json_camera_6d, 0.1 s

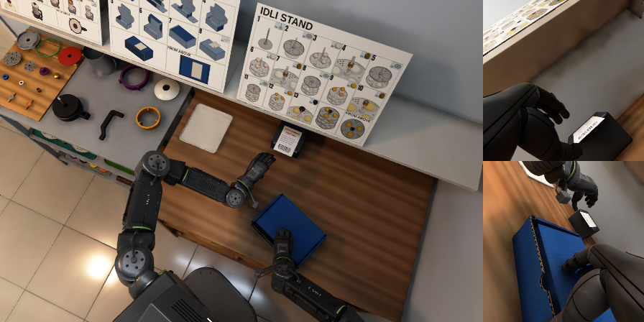R 133 297 1218, 11 26 96, 4 -97 25, 81, tips 12 -11 103, 17 81 106, 4 89 106, -11 90 102, -23 87 86. L 106 11 1294, 51 -32 80, -42 72 56, 35, tips 12 -16 105, 18 -63 106, 4 -64 105, -10 -64 103, -23 -65 92. Base. Camera 2122, 0 -36 -93
{"right": {"position": [0.133, 0.297, 1.218], "rotation": [-0.993, -0.013, 0.117, 0.042, -0.967, 0.253], "gripper": 0.081, "thumb": [0.012, -0.011, 0.103], "index": [0.017, 0.081, 0.106], "middle": [0.004, 0.089, 0.106], "ring": [-0.011, 0.090, 0.102], "little": [-0.023, 0.087, 0.086]}, "left": {"position": [0.106, 0.011, 1.294], "rotation": [0.751, 0.617, -0.235, -0.416, 0.718, 0.558], "gripper": 0.035, "thumb": [0.012, -0.016, 0.105], "index": [0.018, -0.063, 0.106], "middle": [0.004, -0.064, 0.105], "ring": [-0.010, -0.064, 0.103], "little": [-0.023, -0.065, 0.092]}, "base": [0.000, 0.000, 0.000]}

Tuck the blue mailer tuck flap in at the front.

{"right": {"position": [0.134, 0.297, 1.219], "rotation": [-0.993, -0.013, 0.116, 0.042, -0.966, 0.255], "gripper": 0.081, "thumb": [0.012, -0.011, 0.103], "index": [0.017, 0.078, 0.107], "middle": [0.004, 0.089, 0.106], "ring": [-0.011, 0.090, 0.102], "little": [-0.023, 0.088, 0.086]}, "left": {"position": [0.115, 0.001, 1.318], "rotation": [0.755, 0.611, -0.238, -0.405, 0.720, 0.564], "gripper": 0.035, "thumb": [0.013, -0.015, 0.105], "index": [0.018, -0.063, 0.105], "middle": [0.004, -0.063, 0.105], "ring": [-0.010, -0.064, 0.103], "little": [-0.023, -0.065, 0.092]}, "base": [0.000, 0.000, 0.000]}
